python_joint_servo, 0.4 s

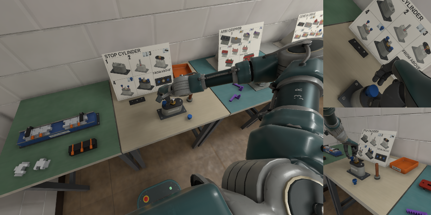R joints 100 59 -128 117 41 -42 70, 510 -188 129, -1 -2 -100, 97 24 -1, 34, tips 15 23 124, 24 71 125, 6 71 125, -10 41 64, -22 40 59. Torso joints 810. Base. Head -20 55. Camera 120 -30 671, 54 -19 -82, -34 -94 0
arm.servo_j([1.747, 1.030, -2.235, 2.038, 0.716, -0.725, 1.217])
arm.gripper.move(0.034)
arm.move_thumb(0.015, 0.023, 0.124)
arm.move_index(0.024, 0.071, 0.125)
arm.move_middle(0.006, 0.071, 0.125)
arm.move_ring(-0.010, 0.041, 0.064)
arm.move_little(-0.022, 0.040, 0.059)
torso.move(0.810)
base.move(0.000, 0.000, 0.000)
head.move(-0.350, 0.958)

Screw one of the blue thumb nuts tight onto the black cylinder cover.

arm.servo_j([1.933, 0.978, -2.483, 1.923, 1.194, -0.326, 0.504])
arm.move_thumb(0.014, 0.022, 0.124)
arm.move_middle(0.006, 0.072, 0.125)
arm.move_ring(-0.010, 0.040, 0.066)
